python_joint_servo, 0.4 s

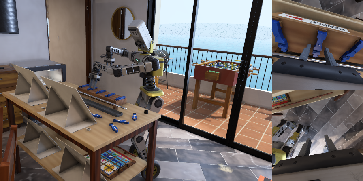R joints 81 86 -65 131 -81 102 15, 299 -330 188, 0 0 -100, 51 -86 0, 46. L joints 76 -12 -81 57 54 -95 96, 511 -85 72, 26 15 -96, -50 87 0, 46. Torso joints 429. Base. Camera 782 1778 610, -34 -90 -29, -94 34 5
right.servo_j([1.407, 1.503, -1.143, 2.290, -1.405, 1.776, 0.266])
right.gripper.move(0.046)
left.servo_j([1.322, -0.207, -1.407, 0.995, 0.950, -1.650, 1.677])
left.gripper.move(0.046)
torso.move(0.429)
base.move(0.000, 0.000, 0.000)

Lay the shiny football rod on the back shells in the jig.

left.servo_j([1.363, -0.202, -1.370, 1.017, 0.969, -1.703, 1.672])
